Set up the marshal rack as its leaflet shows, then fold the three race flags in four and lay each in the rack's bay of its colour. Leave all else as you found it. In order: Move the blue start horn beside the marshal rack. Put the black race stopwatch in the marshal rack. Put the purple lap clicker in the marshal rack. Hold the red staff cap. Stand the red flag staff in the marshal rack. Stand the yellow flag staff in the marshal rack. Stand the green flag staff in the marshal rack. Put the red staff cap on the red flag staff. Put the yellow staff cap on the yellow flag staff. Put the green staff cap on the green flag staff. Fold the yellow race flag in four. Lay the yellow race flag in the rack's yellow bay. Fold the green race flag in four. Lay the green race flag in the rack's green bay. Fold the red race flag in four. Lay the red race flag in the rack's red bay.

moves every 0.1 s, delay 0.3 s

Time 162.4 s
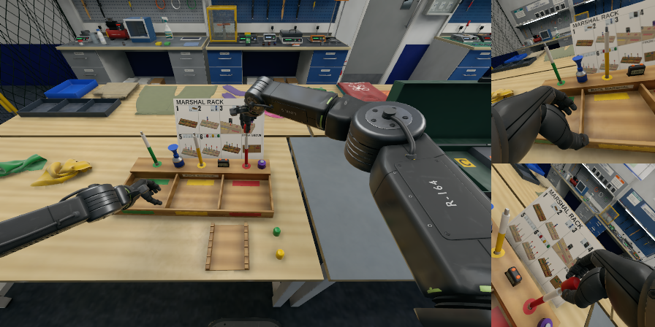C546 R499595394499600504474496596016t512524604i520552604m504555605r491536547l481535543e555546313 L425626340538591518543500410044t512489605i518433605m503432605r489432602l477430592e372567253 E500545

R501501496501500499500
R500501494502500498500
R500501495502500498500
R501502496
R501503497
R501503498500500499500
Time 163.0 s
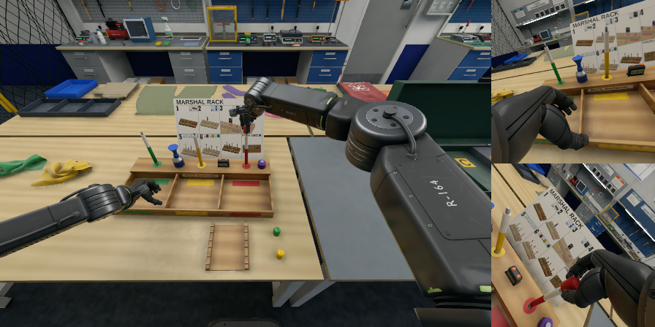C546 R499595393500600505473495596017t512524604i520552604m505555605r491536547l481535543e556545312 L425626340538591518543500410044t512489605i518433605m503432605r489432602l477430592e372567253 E500545

R501503499
R500503499
R501503499
R501503499
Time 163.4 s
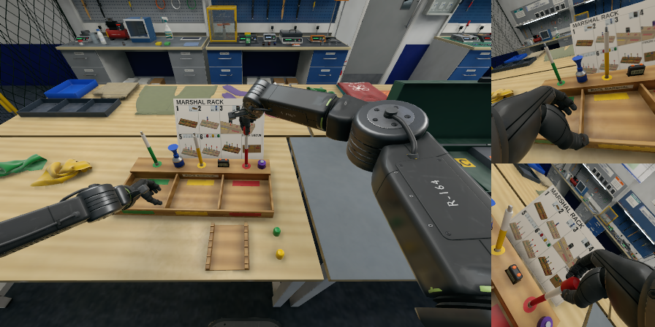C546 R498597393502600505473495596017t512524604i520552604m505555605r491536547l481535543e555545313 L425626340538591518543500410044t512489605i518433605m503432605r489432602l477430592e372567253 E500545

R502503499
R502504498
R501504498t502515495
R501505498
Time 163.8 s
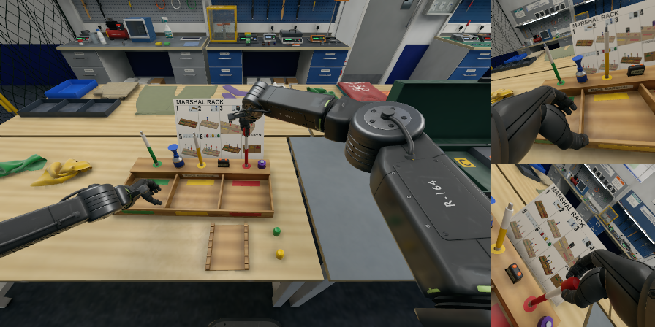C546 R498598393502600505473495596017t512524604i520552604m505555605r491536547l481535543e555546313 L425626340538591518543500410044t512489605i518433605m503432605r489432602l477430592e372567253 E500545

R501505498
R501505498
R501504498
hold
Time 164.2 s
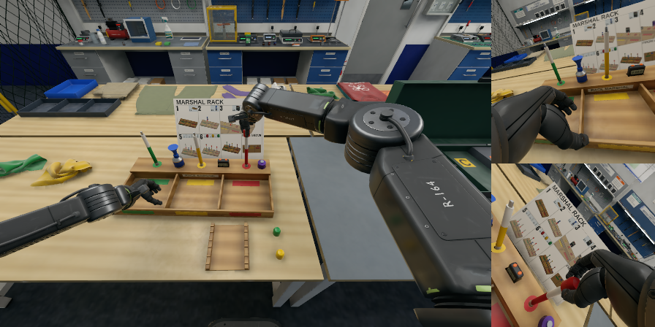C546 R498599393502600505473495596016t514524604i520552605m505555605r491536547l481535543e555547313 L425626340538591518543500410044t512489605i518433605m503432605r489432602l477430592e372567253 E500545

R501499499t500517495i499495499m499488495
Rt500518494
Ri499495498
Rm500487495
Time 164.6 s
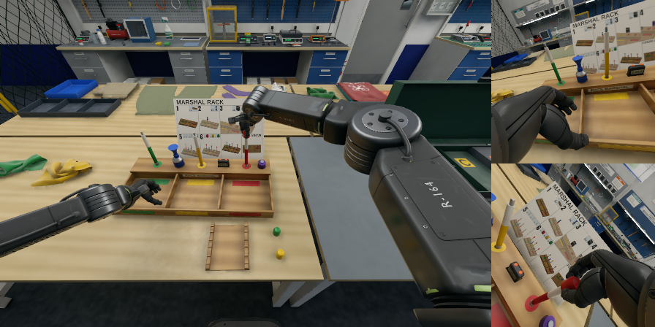C546 R498600393502600506473495596016t514524604i520552605m505555605r491536547l481535543e555547313 L425626340538591518543500410044t512489605i518433605m503432605r489432602l477430592e372567254 E500545

hold
hold
Rt500514496i499497499m500489495
hold
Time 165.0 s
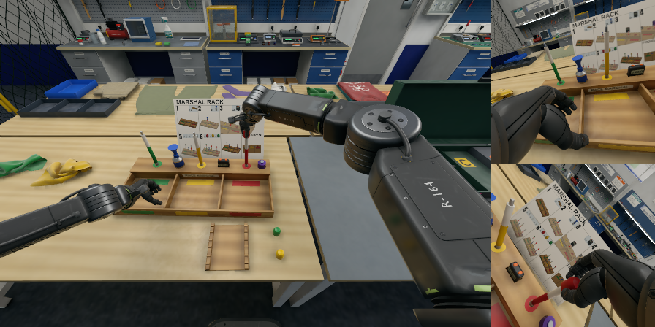C546 R498600393502600505473496596016t513525604i520552604m505555605r491536547l481535543e555547313 L425626340538591518543500410044t512489605i518433605m503432605r489432602l477430592e372567253 E500545

R502500499
R502501499
hold
R501502498
Rt500516495
R501503499t500518494i499495499m499487495
R501503499t500520493i499494499m499486494
R500504499t500521492i499494498
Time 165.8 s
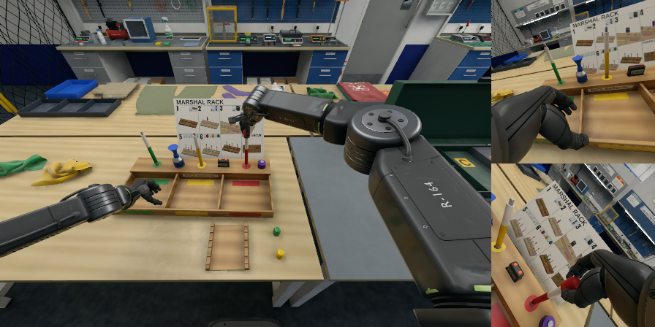C546 R498600393502600505473495596016t513524604i520552604m505554605r491536547l481535543e555547313 L425626340538591518543500410044t512489605i518433605m503432605r489432602l477430592e372567253 E500545

Ri499494498
hold
R502499499
hold
hold
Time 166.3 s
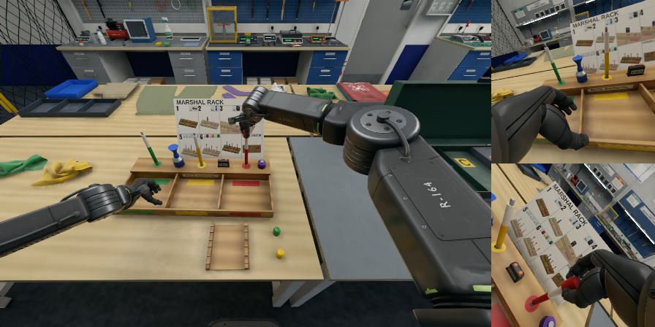C546 R498600393502600506473495596016t513525604i520552604m504555605r491536547l481535543e554547313 L425626341538591518543500410044t512489605i518433605m503432605r489432602l477430592e372567254 E500545

R501500499
hold
hold
Rt500518494
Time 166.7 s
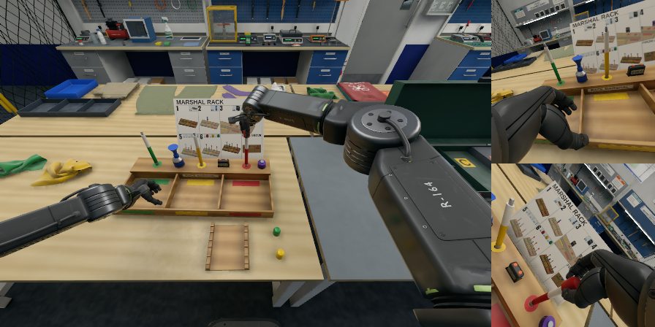C546 R498600393502600505473495596016t513525604i520552604m504555605r491536547l481535543e555547313 L425626340538591518543500410044t512489605i518433605m503432605r489432602l477430592e372567253 E500545

R502499498t499513496i500497499m501488495
R502497498t499515495
R502496498t500517494i499496499m500487494
R501496499t499514496i499498500m499489495
R501495499
Ri499497499
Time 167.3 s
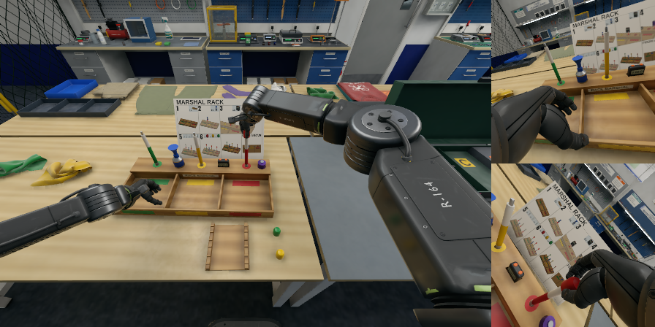C546 R499600393502600505473496596016t513524604i520552604m506555605r491536547l481535543e555547313 L425626340538591518543500410044t512489605i518433605m503432605r489432602l477430592e372567253 E500545

hold
hold
hold
hold
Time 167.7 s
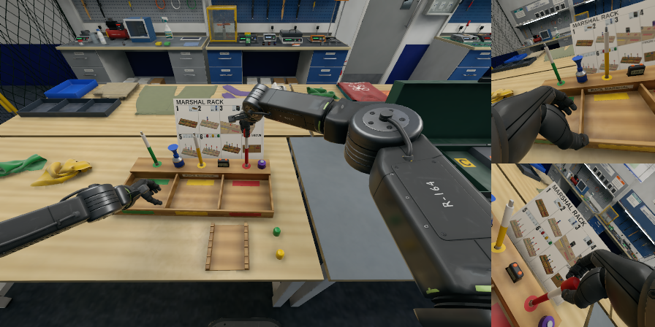C546 R498599393502600505473496596017t512524604i519552605m505555605r491536547l481535543e555546313 L425626340538591518543500410044t512489605i518433605m503432605r489432602l477430592e372567253 E500545

R501501499
R500502499
R500504499
R500504499
R501503498t501515495
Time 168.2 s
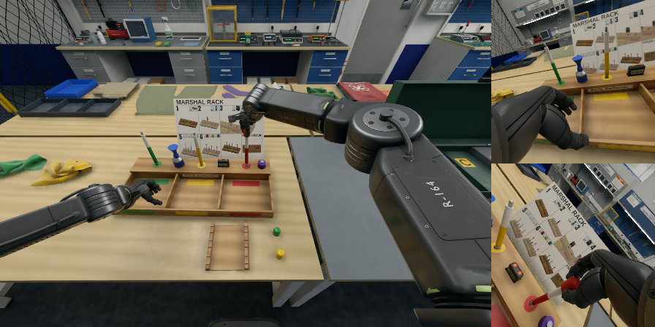C546 R498599393502600505473496596017t512524604i519552604m505555605r491536547l481535543e555547313 L425626340538591518543500410044t512489605i518433605m503432605r489432602l477430592e372567253 E500545

R502503498
R502503497
R502504498t501517495i500496499m500487494
R501505498t501519494i500495499m500486494
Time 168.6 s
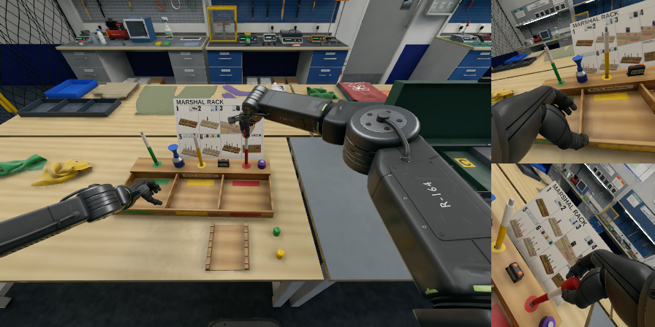C546 R498600393502600505473495596016t512524604i519552604m505555605r491536547l481535543e555547313 L425626340538591518543500410044t512489605i518433605m503432605r489432602l477430592e372567253 E500545

R501506499t501521492i499494498m500485493
R501506499
R501507499500500500500
Rt501521493m498486494
R502508499
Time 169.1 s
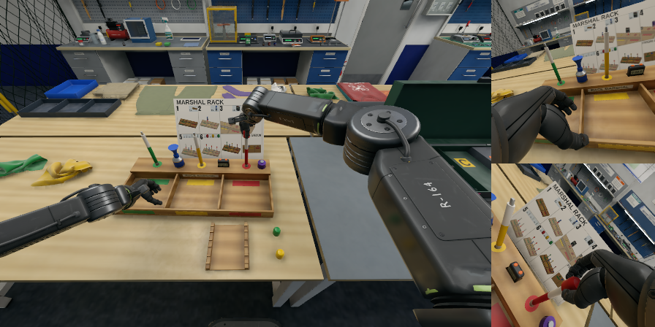C545 R498601393502600506473495596016t513524604i520551604m506554604r491536547l481535543e555548313 L425626341538591518543500410044t512489605i518433605m503432605r489432602l477430592e372567254 E500545

R502509499
hold
R501509499
hold
